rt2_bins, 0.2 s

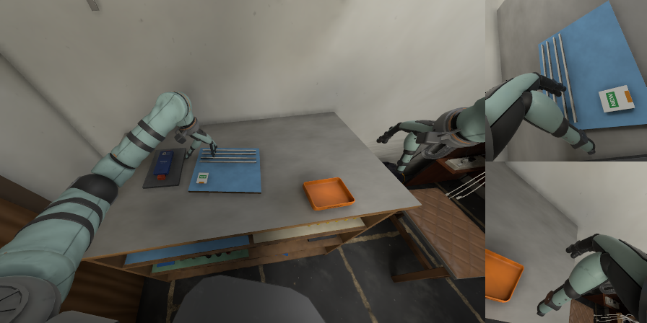R 472 -302 216, 0 0 -100, 100 0 0, 81, tips 13 -10 103, 18 89 104, 3 90 105. L 526 231 80, -19 31 -93, -55 75 36, 81, tips 13 10 103, 18 -89 104, 3 -89 105. Base. Head 8 41. Camera 146 11 509, 65 11 -75, 15 -99 -2

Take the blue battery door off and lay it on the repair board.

0 128 128 128 128 128 128 0 128 128 128 128 128 128 128 128 128 120 169 131 108 138 89 0 128 128 128 128 128 128 128 128 128 128 128 128 128 128
